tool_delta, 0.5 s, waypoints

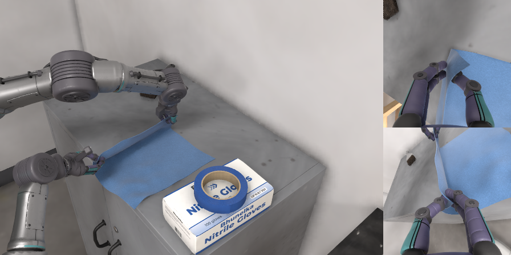R -213 596 628, 49 50 72, 55 46 -69, 0, tips 0 -2 97, 8 3 98, -8 4 98. L -63 602 796, -11 89 43, 71 38 -60, 0, tips 0 5 98, 8 -6 98, -8 -5 99. Camera 662, 1 62 78, 100 -1 0

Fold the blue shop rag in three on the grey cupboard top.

R499514501498503530500t500517490i500486493m500485492 L500513501519507501500t500481490i500515492m500516492
